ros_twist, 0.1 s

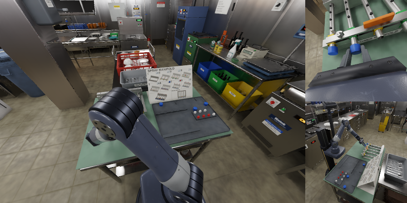R 480 346 60, 77 0 -64, 0 -100 0, 31. Base. Camera 21 137 656, 70 -16 -69, -22 -98 0

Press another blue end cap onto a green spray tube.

twist: {linear: {x: 0.007, y: 0.000, z: -0.022}, angular: {x: 0.00, y: 0.00, z: 0.00}}
gripper: {position: 0.000}
cmd_vel: {linear: {x: 0.000, y: 0.000}, angular: {z: 0.00}}
